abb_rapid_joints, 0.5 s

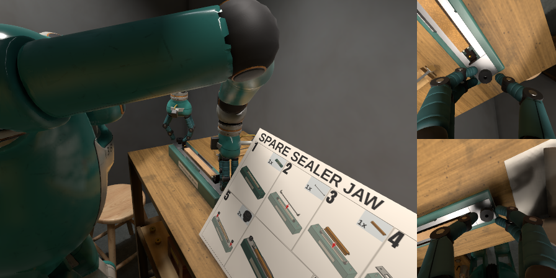R joints 109 40 -108 98 105 -59 171, 437 -62 84, 0 0 -100, -15 -99 0, 30, tips 0 -24 145, 12 23 146, -12 23 146. L joints 69 73 -67 120 -96 82 -145, 378 247 85, 0 0 -100, -88 47 0, 30, tips 0 24 145, 12 -24 146, -12 -23 147. Torso joints 487. Base. Camera 185 -606 486, 31 85 -42, 95 -32 5
T_ROB_R: MoveAbsJ [108.7,39.6,-108.0,97.5,105.4,-59.3,170.6], vmax, fine, tool0;
T_ROB_R: g_MoveTo 29.9;
T_ROB_R: Set_thumb [0.0,-23.7,145.0];
T_ROB_R: Set_index [11.5,23.4,146.1];
T_ROB_R: Set_middle [-11.5,23.0,146.4];
T_ROB_L: MoveAbsJ [69.1,72.5,-67.0,120.5,-95.7,82.3,-144.6], vmax, fine, tool0;
T_ROB_L: g_MoveTo 30.5;
T_ROB_L: Set_thumb [0.0,24.1,145.2];
T_ROB_L: Set_index [11.5,-23.6,146.3];
T_ROB_L: Set_middle [-11.5,-23.3,146.7];
Set_torso [486.9];
Set_base [0.0,0.0,0.0];

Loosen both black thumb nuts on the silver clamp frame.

T_ROB_R: MoveAbsJ [108.2,39.2,-108.1,97.3,104.9,-58.9,170.6], vmax, fine, tool0;
T_ROB_R: g_MoveTo 21.3;
T_ROB_R: Set_thumb [0.0,-14.9,142.6];
T_ROB_R: Set_index [11.5,16.6,144.6];
T_ROB_R: Set_middle [-11.5,16.2,144.9];
T_ROB_L: MoveAbsJ [68.5,72.3,-67.3,120.3,-96.4,81.9,-144.4], vmax, fine, tool0;
T_ROB_L: g_MoveTo 13.6;
T_ROB_L: Set_thumb [0.0,16.7,145.2];
T_ROB_L: Set_index [11.5,-12.6,146.3];
T_ROB_L: Set_middle [-11.5,-18.3,146.7];
